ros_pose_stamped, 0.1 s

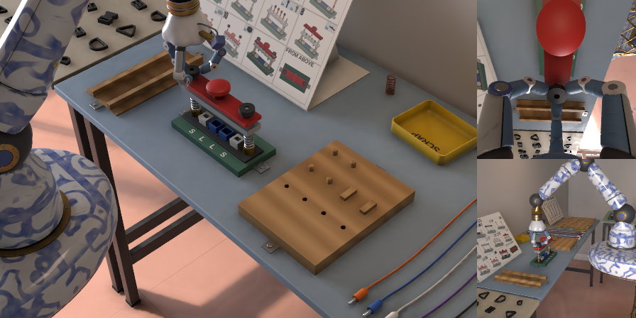R 502 113 115, 1 -2 -100, -88 47 -1, 28, tips 0 -22 130, 20 11 132, -18 11 131. Base. Camera -204 -871 988, 47 57 -67, 74 -67 -5
pose: {position: {x: 0.5023, y: 0.1130, z: 0.1154}, orientation: {x: 0.515, y: -0.857, z: 0.009, w: 0.001}}
gripper: {position: 0.0284}
thumb: {thumb_x: 0.0000, thumb_y: -0.0220, thumb_z: 0.1304}
index: {index_x: 0.0204, index_y: 0.0113, index_z: 0.1316}
middle: {middle_x: -0.0184, middle_y: 0.0106, middle_z: 0.1308}
base: {forward: 0.0000, left: 0.0000, turn_left: 0.000}

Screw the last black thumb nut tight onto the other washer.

pose: {position: {x: 0.5016, y: 0.1130, z: 0.1151}, orientation: {x: 0.697, y: -0.717, z: 0.005, w: 0.004}}
gripper: {position: 0.0279}
thumb: {thumb_x: 0.0000, thumb_y: -0.0212, thumb_z: 0.1300}
index: {index_x: 0.0194, index_y: 0.0104, index_z: 0.1319}
middle: {middle_x: -0.0185, middle_y: 0.0106, middle_z: 0.1307}
base: {forward: 0.0001, left: 0.0001, turn_left: 0.000}
